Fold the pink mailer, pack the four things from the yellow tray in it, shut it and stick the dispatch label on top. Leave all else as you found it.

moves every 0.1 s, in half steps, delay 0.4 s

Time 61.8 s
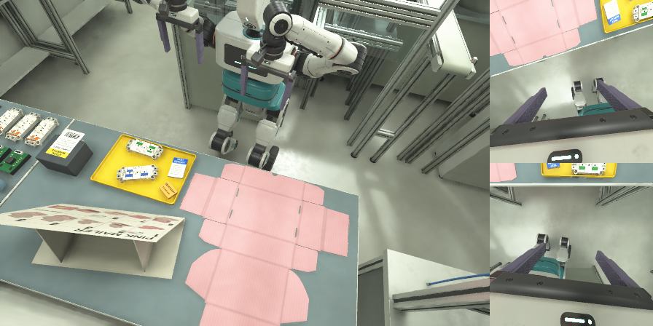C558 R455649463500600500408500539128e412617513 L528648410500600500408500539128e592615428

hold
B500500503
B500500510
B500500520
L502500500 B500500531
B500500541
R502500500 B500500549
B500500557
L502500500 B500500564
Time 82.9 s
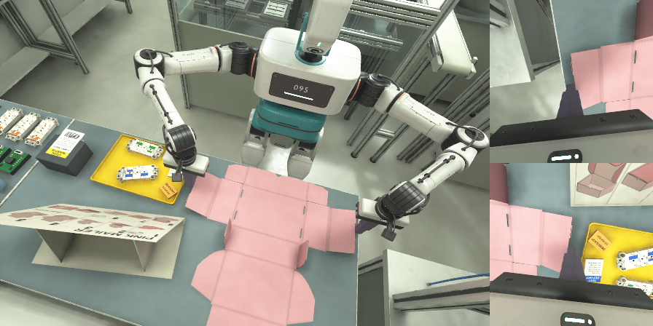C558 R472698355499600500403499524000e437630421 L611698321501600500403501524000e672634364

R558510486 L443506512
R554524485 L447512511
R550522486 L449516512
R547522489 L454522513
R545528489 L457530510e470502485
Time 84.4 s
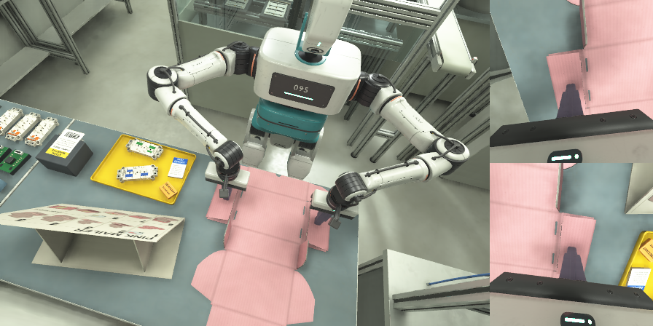C558 R502705348500600500403500524000e451630402 L581705328500600500403500524000e652634353

R485456565 L545456551
R479496592 L563496571e569500537
R476514598 L566514577e574506544
R478514590 L561514572
R485510559 L540510548
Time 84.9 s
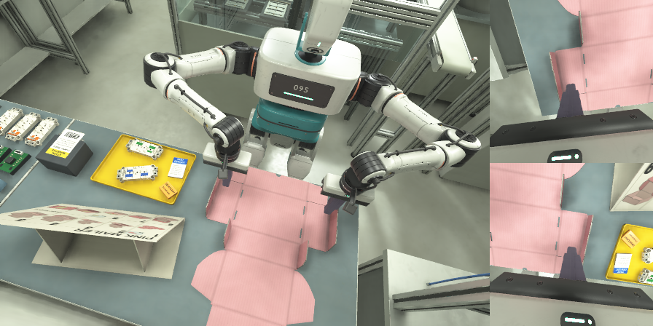C558 R500685355500600499403500524000e447621409 L587686334500600500403500524000e658627357

R494506528 L519506520
L505504505
hold
hold
hold
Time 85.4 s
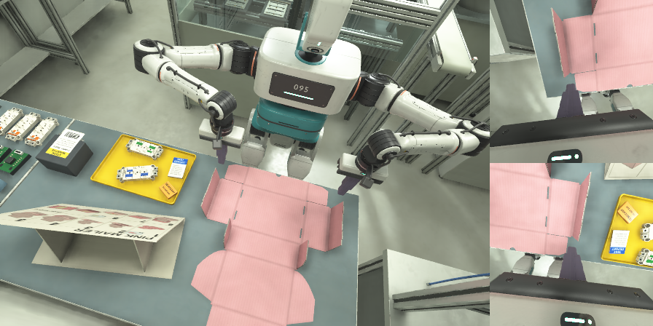C558 R496688374500600499403500524000e438624423 L599688349499600499403500524000e672629366

hold
hold
R498502500 L500502500
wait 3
R500538500 L500538500
R500576500 L500576498
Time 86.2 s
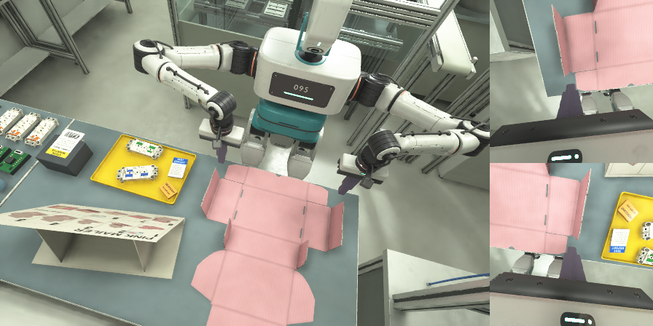C558 R496688374500600500403500524000e438624423 L599688349500600500403500524000e672629366

R500586500 L500588498
R500576500e499526494 L500576500
R500558500e499518496 L499558502
R500540500e501514496 L500540500
R500524500 L500522500
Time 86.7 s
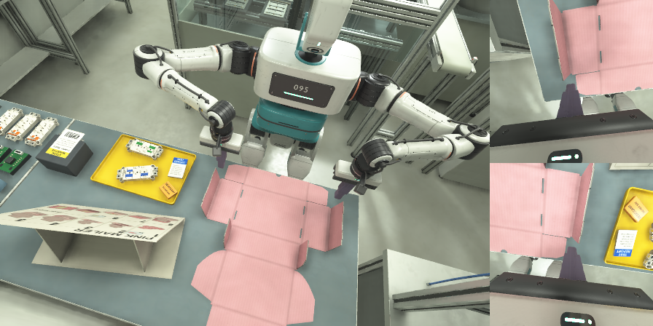C558 R496701374500600500403500524000e437629421 L599701349500600501403500524000e672634365

R502510500 L498512500
R508504498 L492504502
R514500497 L486502503
R512494497 L486496503
R506486499 L490488502e493488496
